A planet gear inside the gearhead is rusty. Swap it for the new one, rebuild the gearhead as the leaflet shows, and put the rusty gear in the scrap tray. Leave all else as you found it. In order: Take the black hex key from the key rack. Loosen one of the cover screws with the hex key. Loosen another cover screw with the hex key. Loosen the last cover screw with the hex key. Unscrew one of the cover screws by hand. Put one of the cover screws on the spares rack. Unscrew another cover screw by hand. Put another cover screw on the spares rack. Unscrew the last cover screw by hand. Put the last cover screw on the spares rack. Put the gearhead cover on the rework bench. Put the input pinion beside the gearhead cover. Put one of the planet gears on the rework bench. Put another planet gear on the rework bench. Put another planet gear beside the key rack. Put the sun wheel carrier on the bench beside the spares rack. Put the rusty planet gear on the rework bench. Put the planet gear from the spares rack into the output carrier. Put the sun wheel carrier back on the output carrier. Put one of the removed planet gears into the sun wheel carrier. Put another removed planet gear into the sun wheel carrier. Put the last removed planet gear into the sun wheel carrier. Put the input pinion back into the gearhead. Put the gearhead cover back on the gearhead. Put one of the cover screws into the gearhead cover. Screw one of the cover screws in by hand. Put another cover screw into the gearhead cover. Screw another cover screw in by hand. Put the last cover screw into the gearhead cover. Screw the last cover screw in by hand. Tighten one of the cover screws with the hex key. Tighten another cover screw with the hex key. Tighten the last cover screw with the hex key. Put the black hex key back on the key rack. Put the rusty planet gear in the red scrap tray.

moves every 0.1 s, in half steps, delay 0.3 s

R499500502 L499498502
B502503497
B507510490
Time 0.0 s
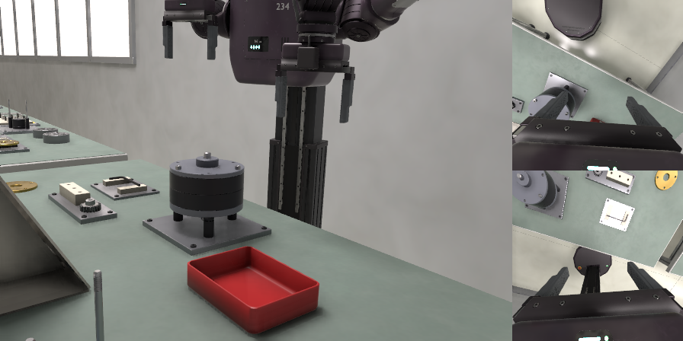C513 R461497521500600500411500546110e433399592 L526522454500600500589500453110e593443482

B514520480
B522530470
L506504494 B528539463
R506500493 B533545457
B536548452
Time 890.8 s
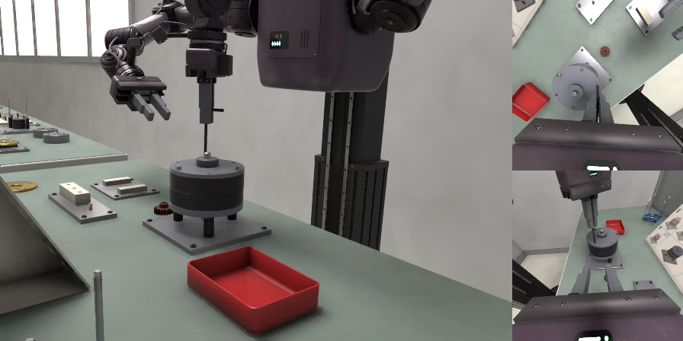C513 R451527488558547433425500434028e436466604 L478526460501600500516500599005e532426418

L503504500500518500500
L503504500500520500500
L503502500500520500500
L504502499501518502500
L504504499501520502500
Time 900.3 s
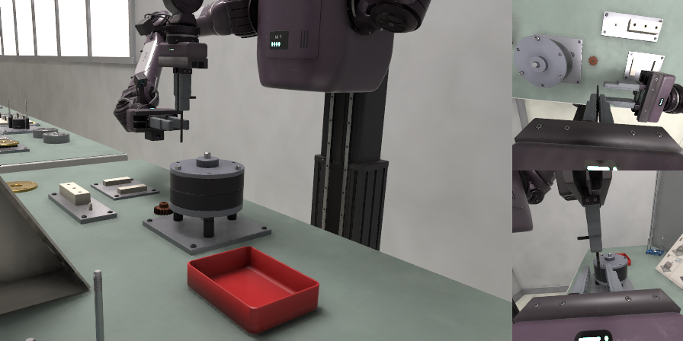C513 R462531483565500424424500435028e431475596 L463523481500600500434500576005e515431432

R514498489
R508500494
hold
hold
hold
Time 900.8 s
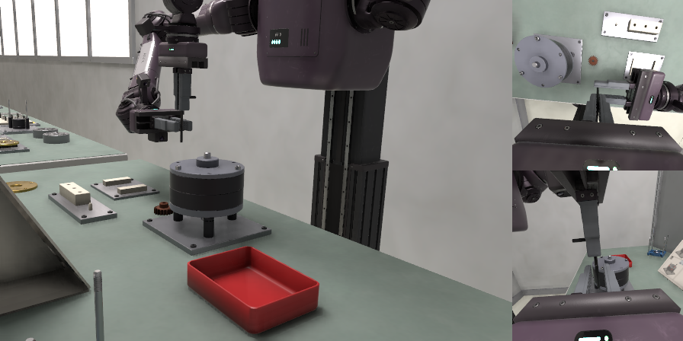C513 R465531479565500424424500435022e429476592 L463522481500600500434500575005e515430432

hold
R504498502500500500495
R504498502500500500478
hold
hold
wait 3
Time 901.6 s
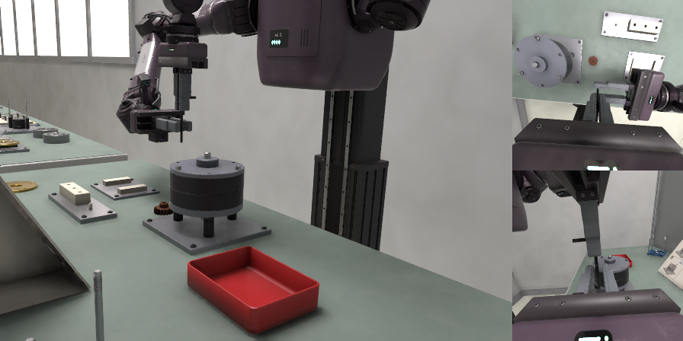C513 R465531479565500424424500435018e429476592 L463523481500600500434500576005e515430432

hold
hold
L503500500498500501517
hold
hold
L504498499500500500500
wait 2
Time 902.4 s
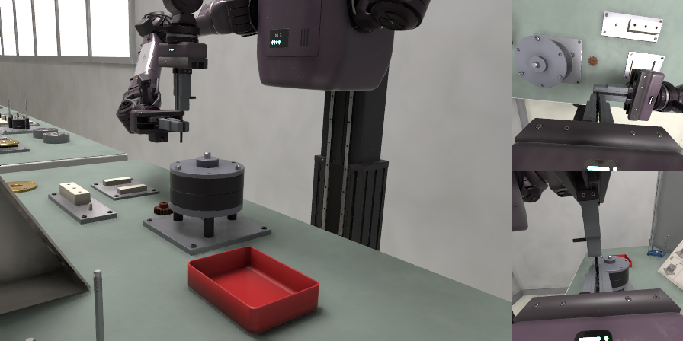C513 R465531479565500424424500435005e429476592 L463523481500600500434500575005e515430432

L503496500
L503488500
L503486500
hold
L504498499500500500506
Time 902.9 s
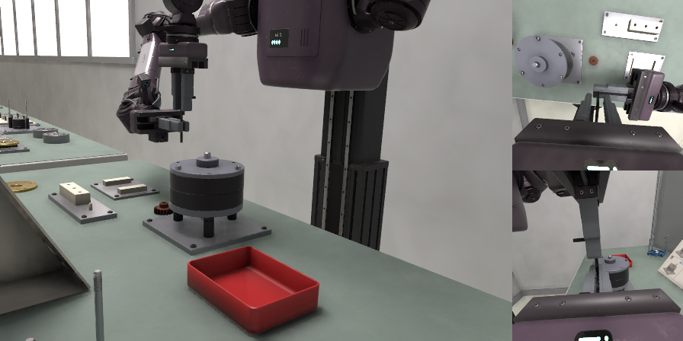C513 R465531479565500424424500435005e429476592 L463522481500600500434500575022e515430432

hold
hold
hold
L503498500500500500497
hold
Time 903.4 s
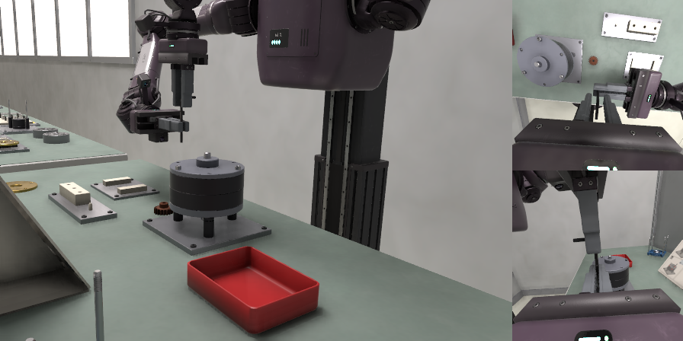C513 R465531479565500424424500435005e429476592 L463521481500600500434500576022e515429432

hold
L504482499500500500507
L504462499e517472509
L507450492501504502500
L512448483500512500500
L517466466500520500500
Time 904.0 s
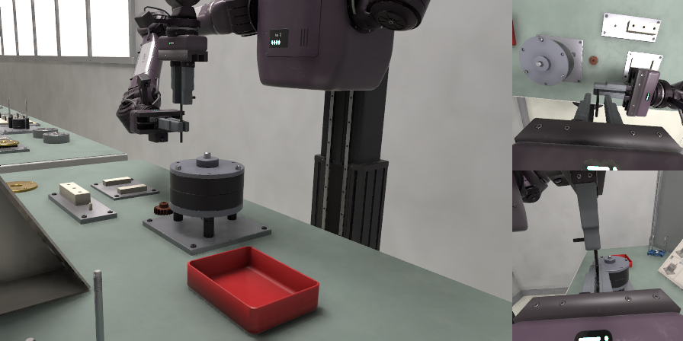C513 R465531479565500424424500435005e429476592 L463518481500600500435500576025e515428432

L520488451500528500500
L523496446500532500500
L522496447500534500500e537488478
L522496447500534500500
L523496448500532500500
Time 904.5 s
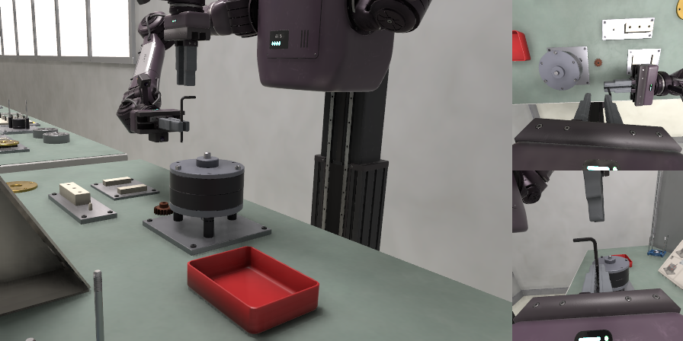C513 R465531479565500424424500435005e429477593 L466510474500600500446500584025e524422429

L522496447498532501500
L520496448498532501500
L517496458500526500500
L513498472500518500500
L507498487
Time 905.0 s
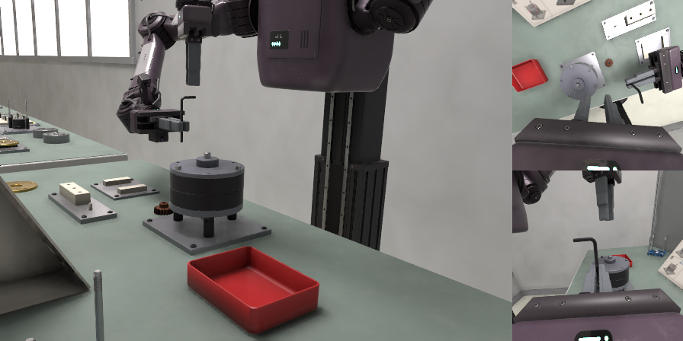C513 R465531479565500424424500435005e430477593 L472509458499600500478500598025e535419422

L505498496499502498500
hold
hold
R501500502503496507500
R501502504506492513500
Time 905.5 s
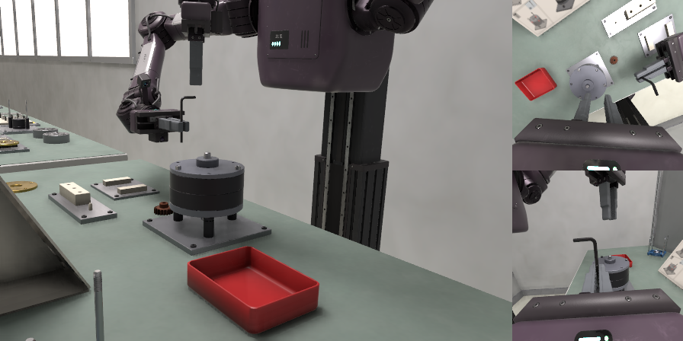C513 R465531479565500424424500435005e430477593 L474508453500600500490500599025e540419420

R498504510508490519500
R494508512512486524500
R493508513513484526500
R492508512514484527500
R492508512514484527500
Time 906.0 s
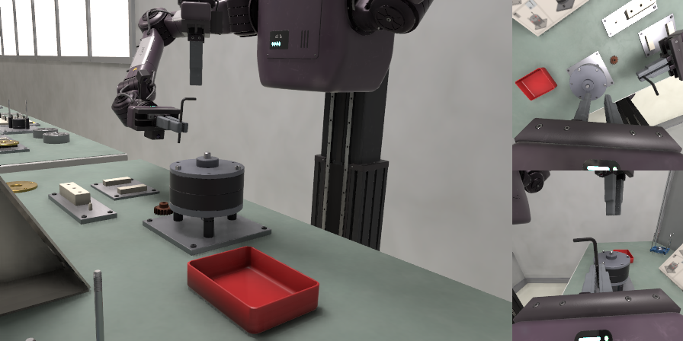C513 R464532480568508428428496431005e430474594 L474508453500600500490500599025e539419420

R493506513511482527500
R493506513511482527500
R490508513514484527500
R490508513514484527500
R491506515513484526500
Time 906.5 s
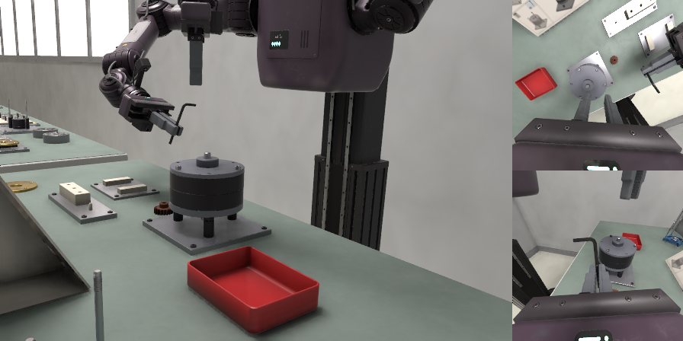C513 R461534484573536443443487419005e428467592 L474508453500600500490500599025e539419420

R491506515511484527500
R490508513511484527500
R488508514514484527500
R486506514514484527500
R486506514513484526500
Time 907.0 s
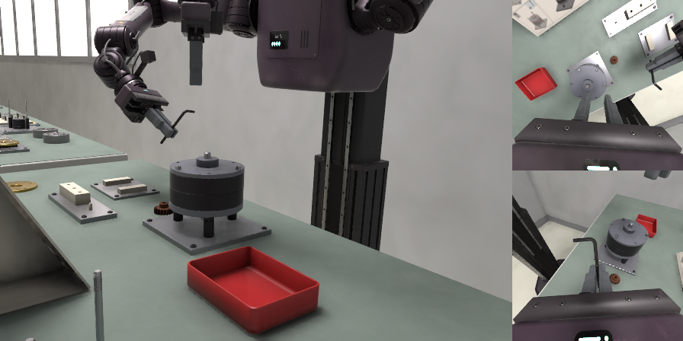C513 R457537488568560459459485410005e426461587 L474508453500600500490500599025e539419420

R486506514513484526500e491486469
R486504514511484527500
R487504516511484527500
R487504516514484527500
R486504514514484527500
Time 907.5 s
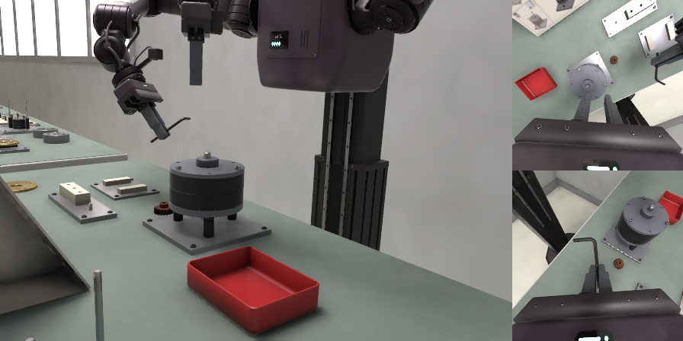C513 R452539492555580477477488403005e424455580 L474508453500600500490500599025e539419420

R486504514513484526500
R486502514511482527500
R486502511509480524500
R488504510505478519500
R490504510502474512500
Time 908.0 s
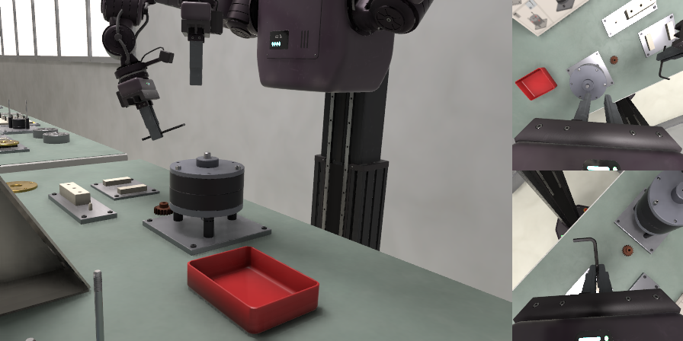C513 R448540496538592493493495400005e423448572 L474508453500600500490500599025e539419420

R493504508498470507500
R493504508497468505500
R493504508495468504500e503488488
R495504507495468504500
R497504505497470505500e499502493
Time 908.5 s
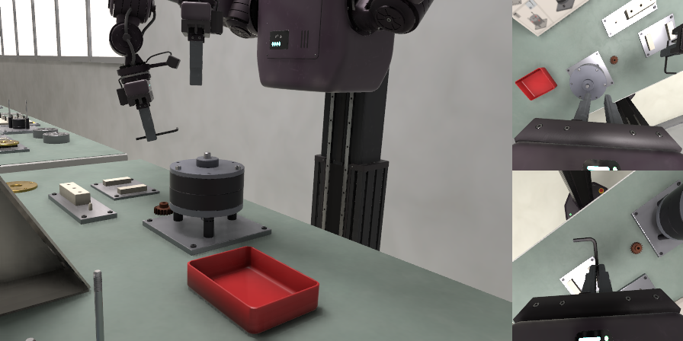C513 R444542499523597503520498402005e423444566 L474508453500600500490500599025e539419421

R498502504498482504500
hold
hold
hold
R500500503498486501500
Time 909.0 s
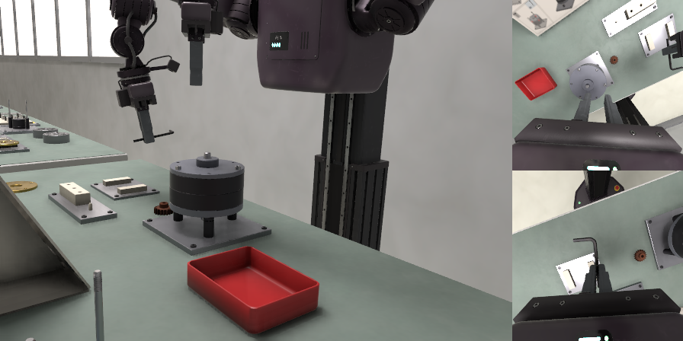C513 R442543500519598505542496409005e424443564 L474509453500600500490500599025e540419421

R495504504495472504500
R494504505495468504500
R495504507495468504500
R495504507497466505500e496504498
R495504507497468505500e494514499
R495504507495468504500
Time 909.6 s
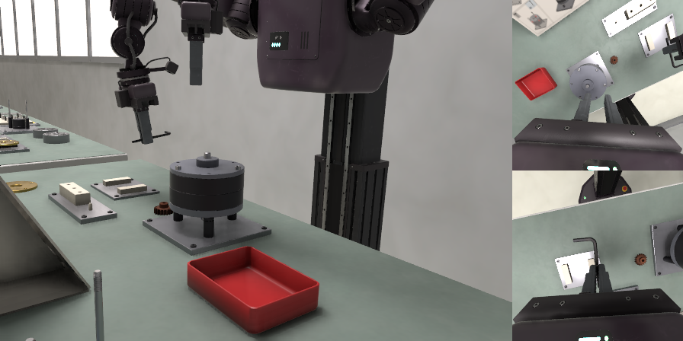C513 R441544501516598505557495418005e424443564 L474508453500600500490500599025e540419421

R493504508495468504500
R492504506497468505500
R494504505497468505500
R495504504495468504500
R495504507495468504500
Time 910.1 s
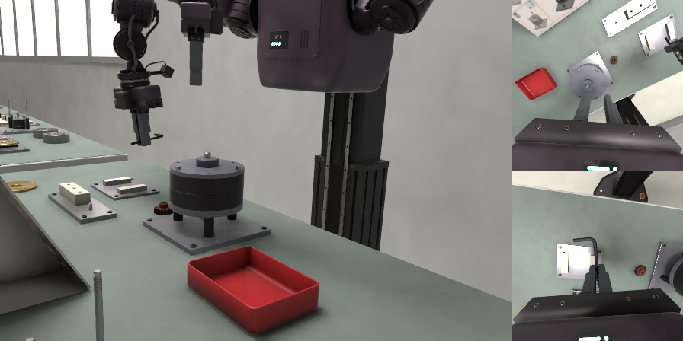C513 R439545502511599505578495437005e423444565 L474508453500600500490500599025e539419421

R495504507497468505500
R494502505497468505500e496514508
R494502505495468504500
R495504507495468504500
R494504505497468505500
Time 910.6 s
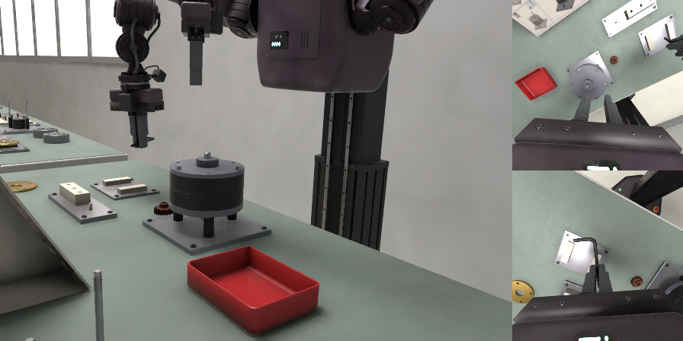C513 R436547504505600504594497467005e424444567 L474508453500600500490500599025e539419421

R495504504497468505500
R497510502497468502500e498514507
R498516504498466501500
R498518504500466500500e494518499
R498520504500468500500
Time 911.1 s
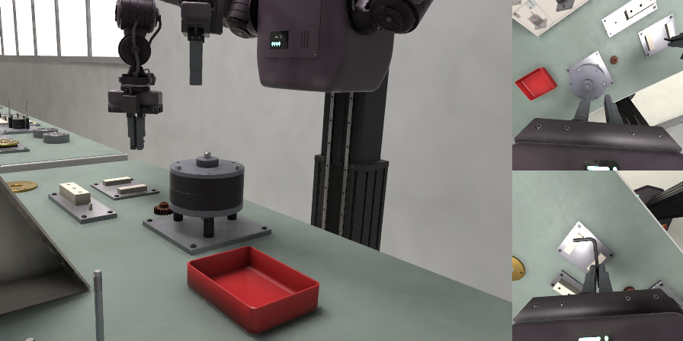C513 R434548505500600501600500498005e424446570 L474508453500600500490500599025e539419420

R497520502500468500500e496518498
R500520503500468500500e496524501
R500520503500468500500
R500518503500468500500e496520498
R500520503500466500500
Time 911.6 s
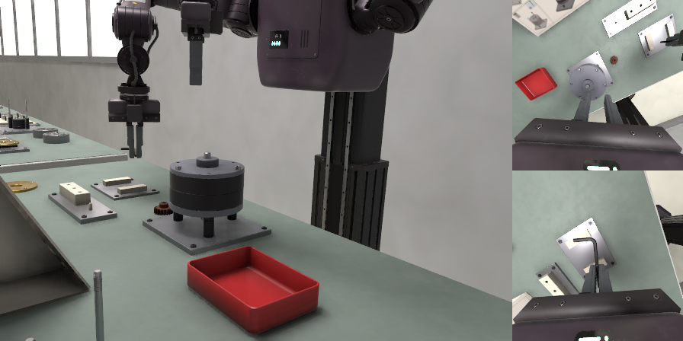C513 R432554506500600500596500530005e423451571 L474509453500600500490500599025e539419420

R498520504498468501500e497518500
R500522503498476501500
R500526503500484500500
R501528502e495522491
R503528500500498500500e496530495 Le500500503
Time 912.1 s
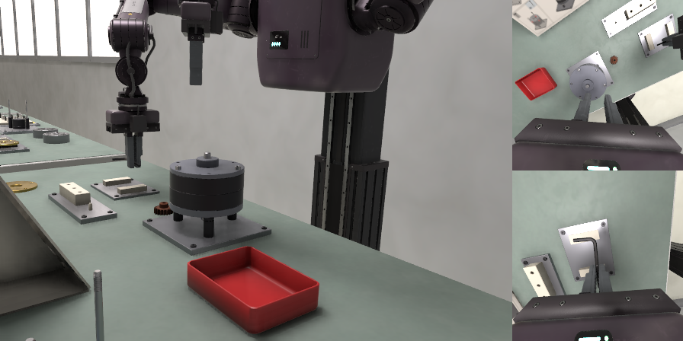C513 R431560507500600500582500558005e422456572 L474508453500600500490500599025e539418420

R503524500
R503516500
R503504500
hold
hold
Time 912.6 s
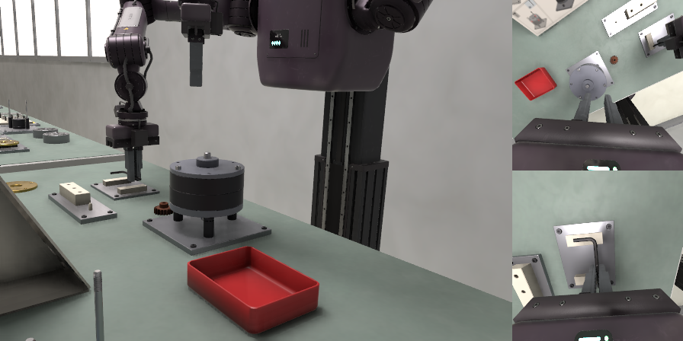C513 R431568507500600500577499564005e421462571 L474509453500600500490500599025e539418421

hold
R502500499
R502502499
R502504499
R502504499
R502504499
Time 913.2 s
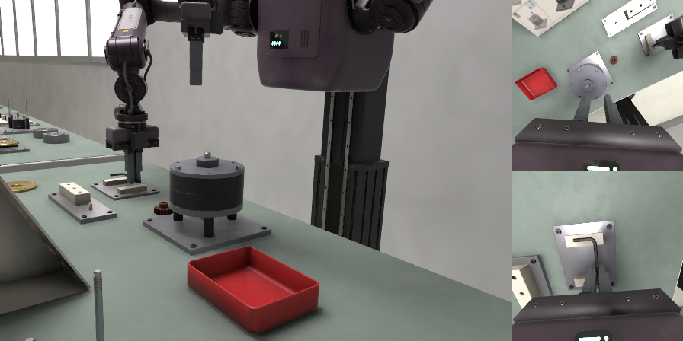C513 R431569507500600500577500564005e421462571 L474508453500600500490500599025e539418421

hold
R503502500
hold
R503502500
hold
